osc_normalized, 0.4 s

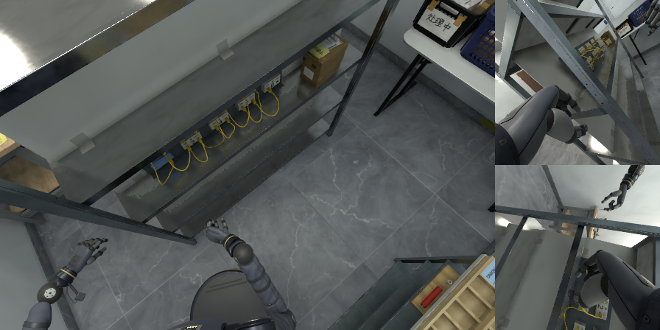R 459 -129 960, 82 -7 -57, 9 100 0, 14, tips 15 26 125, 15 67 125, 6 44 74, -10 40 66, -21 39 60. L 469 346 984, 40 -29 -87, -70 52 -50, 15, tips 15 -26 124, 16 -67 125, 6 -44 74, -10 -40 66, -21 -39 59. Base. Camera 254 -299 2026, 37 -1 -93, -23 -97 -8

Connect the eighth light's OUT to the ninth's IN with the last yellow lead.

[0.000, 0.000, 0.000, 0.000, 0.000, 0.000, 0.70, 0.000, 0.000, 0.000, 0.000, 0.000, 0.000, 0.000, 0.000, 0.000, 0.000, 0.000, 0.000, 0.000, 0.000, 0.000, 0.240, 0.109, 0.014, -0.264, 0.244, 0.277, 0.70, 0.000, 0.000, 0.000, 0.000, 0.000, 0.000, 0.000, 0.000, 0.000, 0.000, 0.000, 0.000, 0.000, 0.000, 0.000, 0.000, 0.000, 0.000]
